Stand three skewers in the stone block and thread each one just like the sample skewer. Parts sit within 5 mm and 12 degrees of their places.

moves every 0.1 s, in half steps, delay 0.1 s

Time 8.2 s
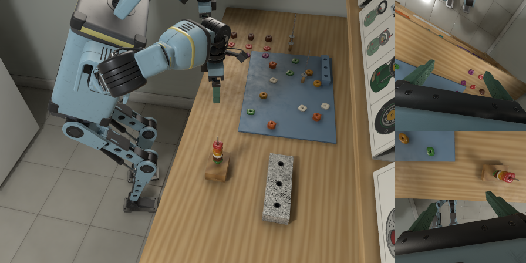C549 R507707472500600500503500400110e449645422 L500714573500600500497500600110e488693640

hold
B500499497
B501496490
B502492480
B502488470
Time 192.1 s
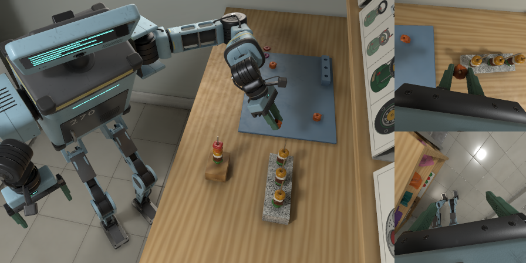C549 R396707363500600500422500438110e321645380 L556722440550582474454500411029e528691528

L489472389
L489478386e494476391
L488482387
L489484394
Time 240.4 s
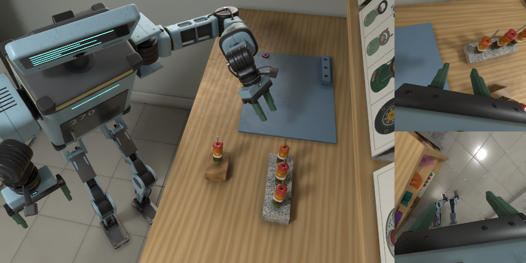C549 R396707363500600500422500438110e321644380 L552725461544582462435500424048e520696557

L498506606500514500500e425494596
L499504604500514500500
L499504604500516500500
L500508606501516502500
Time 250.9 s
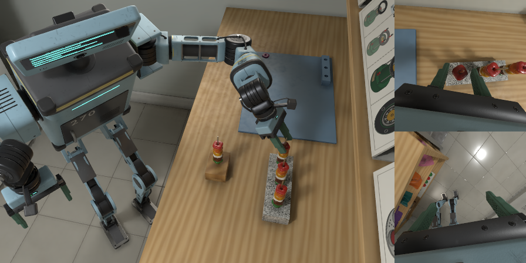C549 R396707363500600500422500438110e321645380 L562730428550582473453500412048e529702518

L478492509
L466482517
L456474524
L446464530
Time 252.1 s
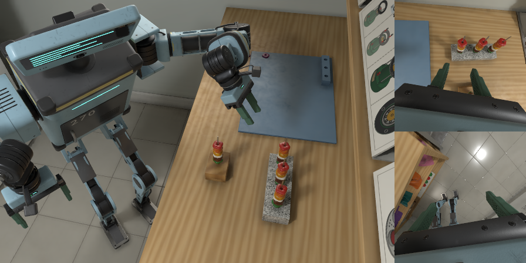C549 R396707363500600500422500438110e321644380 L536708441551582473453500412048e529693524

L498496501
hold
hold
hold
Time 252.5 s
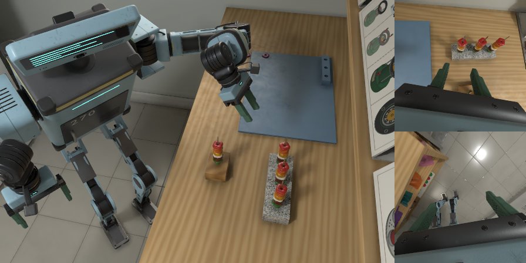C549 R396707363500600500422500438110e321644380 L536707442550582473453500412048e529693524

hold
hold
hold
hold
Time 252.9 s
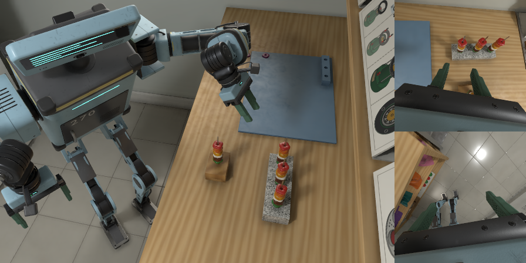C549 R396707363500600500422500438110e321644380 L536707442550582473453500412048e529693524

hold
hold
hold
hold
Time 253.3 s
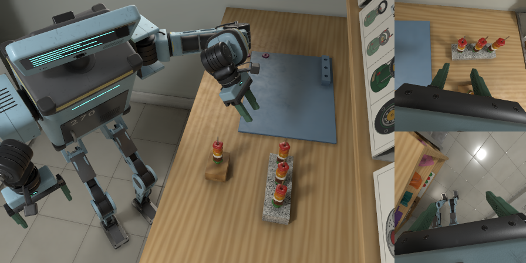C549 R396707363500600500422500438110e321644380 L536707442550582473453500412048e529693524

done
